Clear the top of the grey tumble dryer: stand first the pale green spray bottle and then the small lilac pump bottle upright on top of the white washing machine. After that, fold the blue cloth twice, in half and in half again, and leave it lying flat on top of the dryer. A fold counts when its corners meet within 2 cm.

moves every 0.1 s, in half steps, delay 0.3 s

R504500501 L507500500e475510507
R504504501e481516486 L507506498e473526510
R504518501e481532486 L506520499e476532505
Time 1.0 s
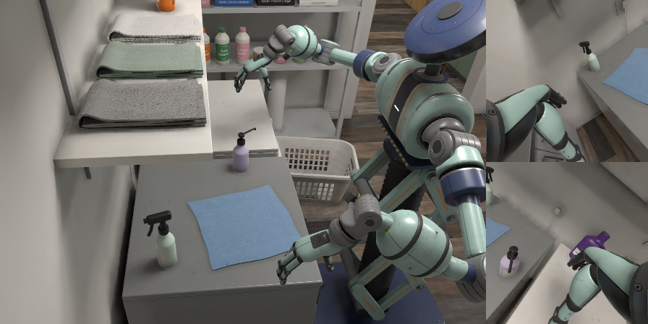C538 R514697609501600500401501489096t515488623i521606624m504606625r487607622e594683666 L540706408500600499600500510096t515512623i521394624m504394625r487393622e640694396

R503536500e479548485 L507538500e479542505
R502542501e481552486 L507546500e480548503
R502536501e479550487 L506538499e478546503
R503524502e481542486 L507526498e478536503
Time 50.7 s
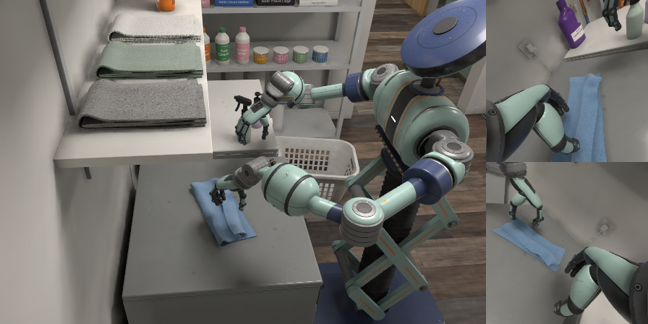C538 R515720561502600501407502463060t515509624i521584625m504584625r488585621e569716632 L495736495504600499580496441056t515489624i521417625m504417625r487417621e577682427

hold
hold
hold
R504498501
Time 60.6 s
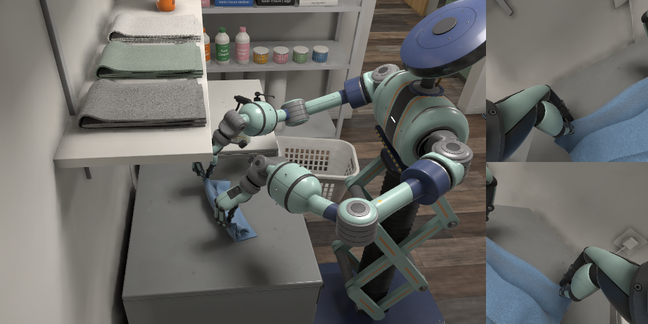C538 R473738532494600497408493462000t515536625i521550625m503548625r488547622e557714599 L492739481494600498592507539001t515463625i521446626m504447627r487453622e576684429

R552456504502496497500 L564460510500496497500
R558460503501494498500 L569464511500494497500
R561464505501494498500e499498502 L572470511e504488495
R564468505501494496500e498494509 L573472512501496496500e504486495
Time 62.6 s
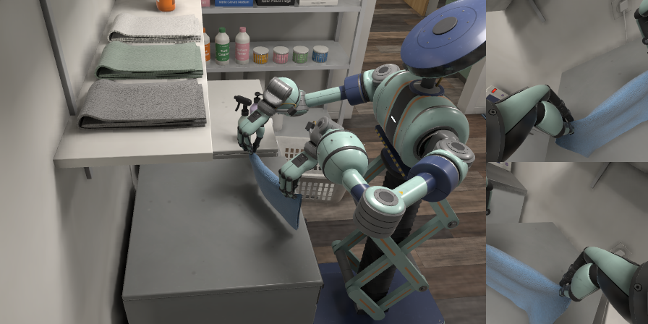C538 R511713535500600500413500450000t515536625i521550625m503548625r488547622e558711611 L538716488500600500587500549001t514463625i521446626m504447627r487453622e583668421

hold
hold
hold
hold
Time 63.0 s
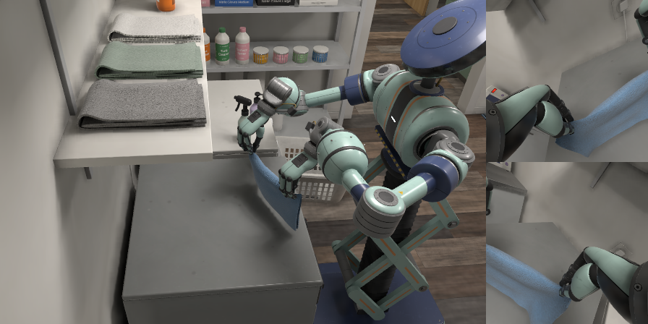C538 R511713535500600500413500450000t515536625i521550625m503548625r488547622e558711611 L538716488500600500587500549001t514463625i521446626m504447627r487453622e583668421

hold
hold
hold
hold
R501498498 L502498501
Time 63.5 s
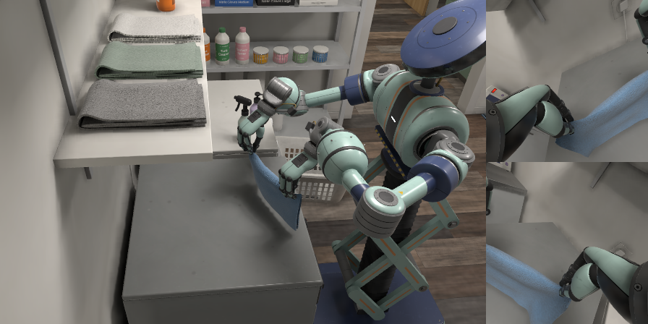C538 R511713535500600500413500450000t515536625i521550625m503548625r488547622e558711611 L538716488500600500587500549001t514463625i521446626m504447627r487453622e583668421

R492498494 L492498494
R478498486 L478498486
R454496471 L453498473
R434494459 L431496462
R421496452 L420496454
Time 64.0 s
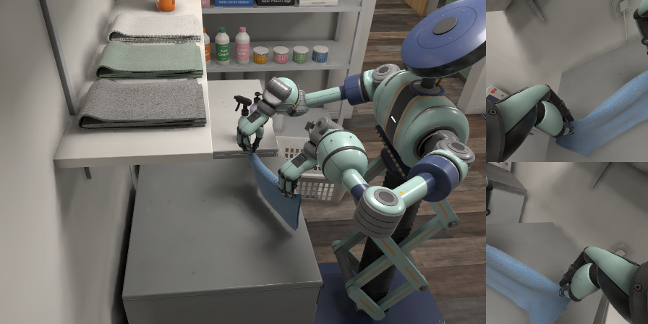C538 R510714534500600500413500450000t515536625i521550625m503548625r488547622e557711609 L536715487500600500587500549001t514463625i521446626m504447627r487453622e583668420

R417496451 L417496451e499504502
R422498455 L423498456
R434502461 L433500463
R461512476 L459512478
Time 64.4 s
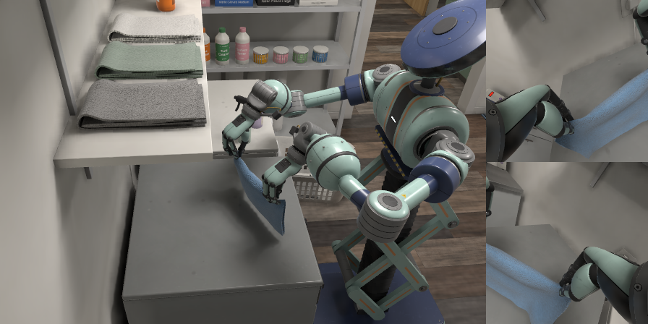C538 R495713525501600500413501450000t515536625i521550625m503548625r488547622e553704597 L521715479501600500587500549001t514463625i521446626m504447627r487453622e585669418

R489526492 L489526492
R517536510 L518536509
R538540523 L539540521
R553540529 L552540531
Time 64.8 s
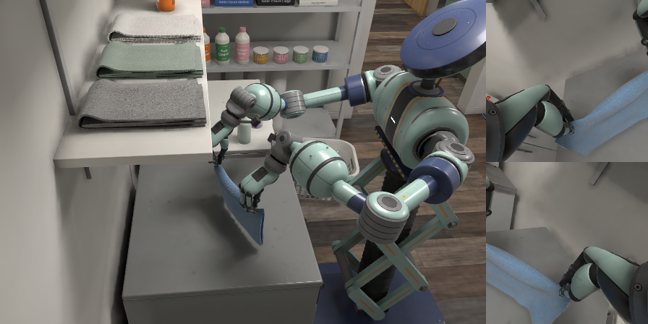C538 R483714518501600500413501450000t515536625i521550625m503548625r488547622e552700589 L509717472501600500587500549001t514463625i521446626m504447627r487453622e584670418

R557536530e519538539 L558536533e491518508
R559534531e519532541 L558534533e490516510
R558532533 L559532531e487520511
R558532533 L559532531e489522512
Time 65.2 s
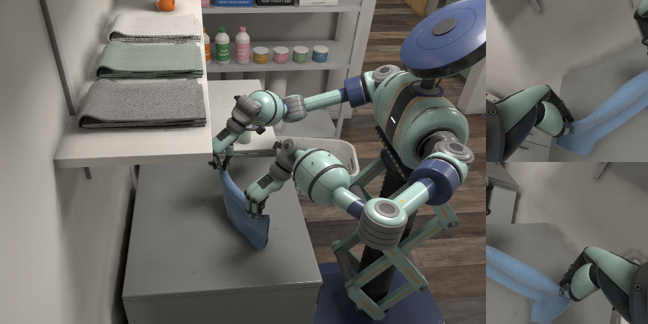C538 R488723522500600500413500450000t515536625i521550625m503548625r488547622e555709596 L515725475500600499587500549001t514463625i521446626m504447627r487453622e585674418

R559528531 L559528531
R557526530 L558526533
R554522528 L555524530
R542506524 L541506522
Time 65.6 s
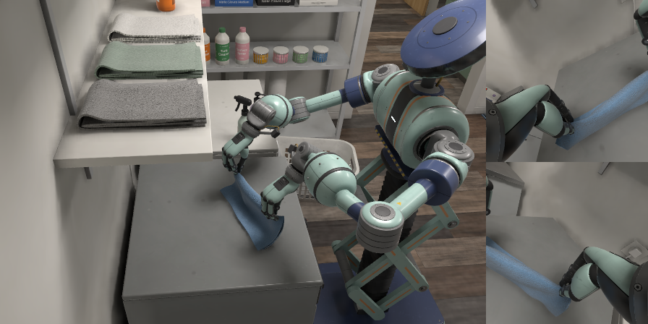C538 R500730529499600500413499450000t515536625i521550625m503548625r488547622e560717607 L527733482500600500587501549001t514463625i521446626m504447627r487453622e584677418

R528486516 L527486515
R514456505 L515456506
R504432501e485484487 L507432500e498464503
R501418498e469456477 L501420498e499456502
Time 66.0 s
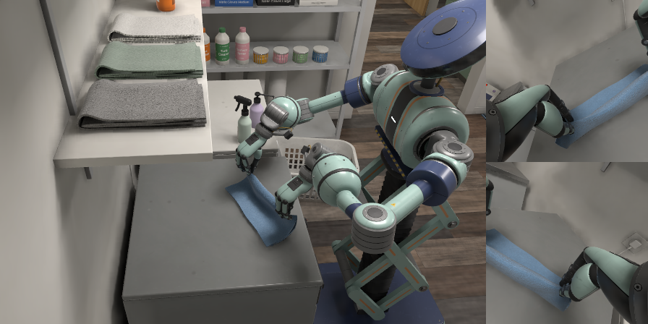C538 R511734535499600499413499450000t515536625i521550625m503548625r488547622e565722615 L538736488500600500587500549001t514463625i521446626m504447627r487453622e582680421

R502420497 L500420500e499458504
R501436498 L502438501e502458501
R501458498 L502458501e501462506
R500478500 L503480500e500482503
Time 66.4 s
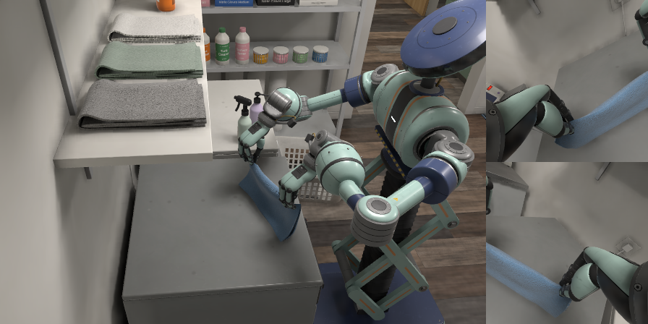C538 R512720535500600500413499450000t515536625i521550625m503548625r488547622e560714613 L539723489500600500587500549001t514463625i521446626m504447627r487453622e582671421

R503492500 L503492500e499496502
hold
hold
hold
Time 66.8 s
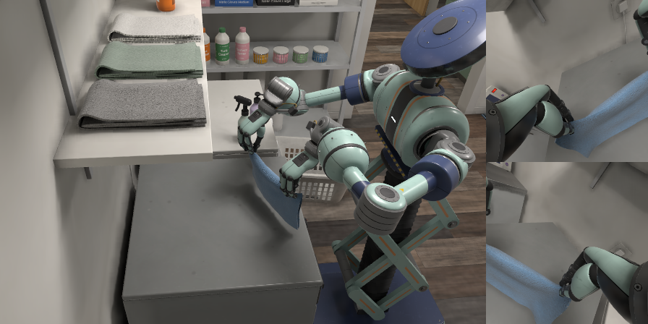C538 R512713535500600500413500450000t515536625i521550625m503548625r488547622e558711611 L539715489500600500587500549001t514463625i521446626m504447627r487453622e583665421

hold
hold
hold
hold
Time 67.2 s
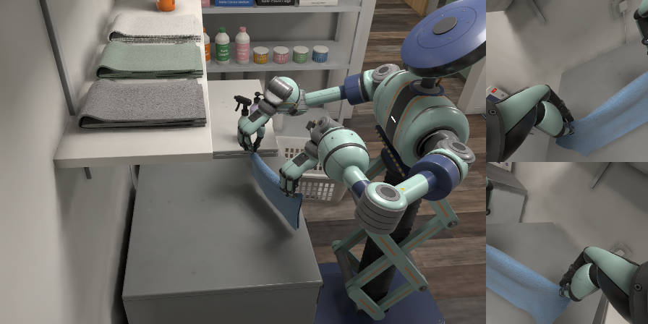C538 R512713535500600500413500450000t515536625i521550625m503548625r488547622e558711611 L538715488500600500587500549001t514463625i521446626m504447627r487453622e583665421

hold
hold
hold
hold
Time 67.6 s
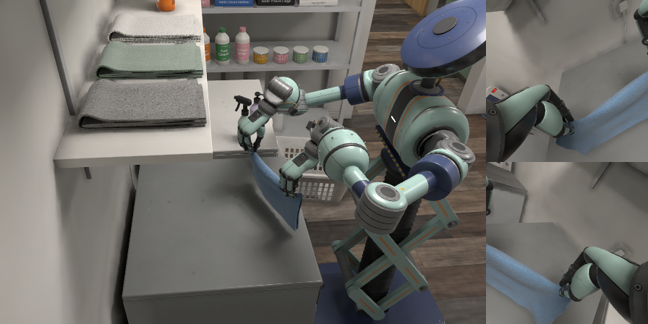C538 R512713535500600500413500450000t515536625i521550625m503548625r488547622e558711611 L538715488500600500587500549001t514463625i521446626m504447627r487453622e583665421

hold
hold
hold
hold
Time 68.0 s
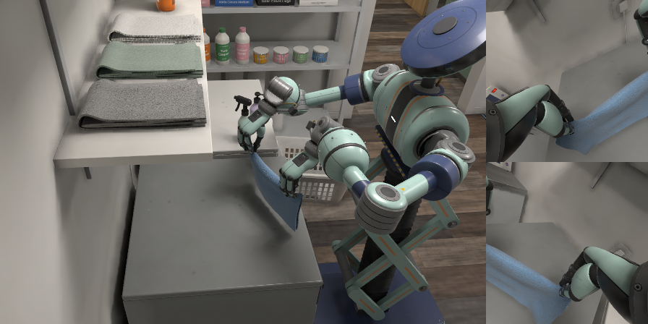C538 R512713535500600500413500450000t515536625i521550625m503548625r488547622e558711611 L538715488500600500587500549001t514463625i521446626m504447627r487453622e583665421

hold
hold
hold
hold
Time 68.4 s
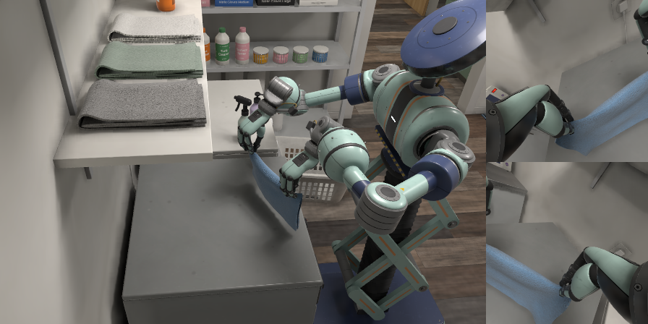C538 R512713535500600500413500450000t515536625i521550625m503548625r488547622e558711611 L538715488500600500587500549001t514463625i521446626m504447627r487453622e583665421

hold
hold
hold
hold
hold
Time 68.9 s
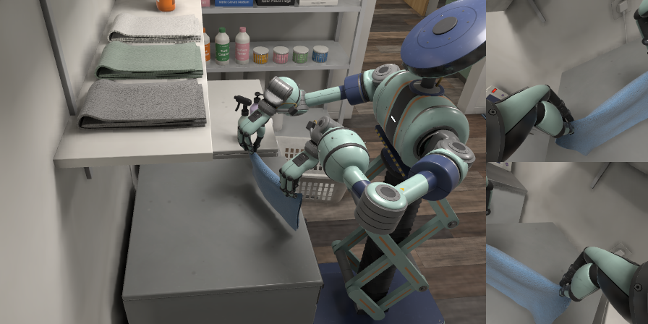C538 R512713535500600500413500450000t515536625i521550625m503548625r488547622e558711611 L538715488500600500587500549001t514463625i521446626m504447627r487453622e583665421

R495504496 L497504498
R486510492 L486512492
R475522484 L473524485
R465530477 L465532480
R459536475 L459536475
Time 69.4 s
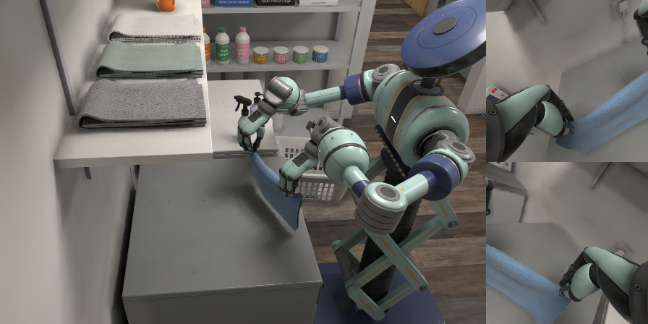C538 R511713535500600500413500450000t515536625i521550625m503548625r488547622e558711611 L538715488500600500587500549001t514463625i521446626m504447627r487453622e583665421

R459536475 L458534476
R458536476 L458536476
R459536478 L459536475
R459536475 L459536475502498501500e495522504
